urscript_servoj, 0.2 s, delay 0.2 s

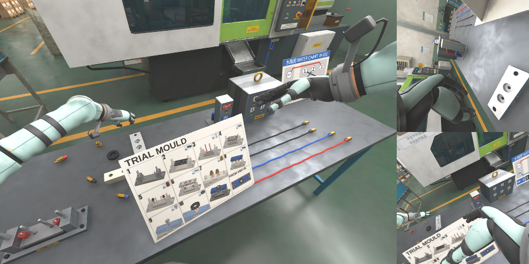R joints 67 74 -31 123 -102 72 -100, 427 -101 417, -18 86 -48, 92 -3 -40, 81, tips 13 -10 103, 18 89 104, 3 89 105. L joints 45 66 -36 82 92 -53 -35, 611 381 164, 41 28 -87, -56 83 0, 29, tips 13 -18 104, 18 -60 106, 4 -60 105. Torso joints 280. Base. Camera 123 10 613, 72 8 -69, 10 -99 -1
servoj([1.1645, 1.2893, -0.5407, 2.1405, -1.7780, 1.2509, -1.7475]) # right
rq_move(0) # right
set_thumb([0.013, -0.010, 0.103]) # right
set_index([0.018, 0.089, 0.104]) # right
set_middle([0.003, 0.089, 0.105]) # right
servoj([0.7923, 1.1496, -0.6283, 1.4238, 1.6142, -0.9186, -0.6169]) # left
rq_move(163) # left
set_thumb([0.013, -0.018, 0.104]) # left
set_index([0.018, -0.060, 0.106]) # left
set_middle([0.004, -0.060, 0.105]) # left
set_torso([0.280])
set_base([0.000, 0.000, 0.0000])

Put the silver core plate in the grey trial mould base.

servoj([0.7913, 1.1506, -0.6277, 1.4258, 1.6138, -0.9176, -0.6165]) # left
set_index([0.018, -0.059, 0.106]) # left
set_base([-0.001, 0.003, -0.0271])
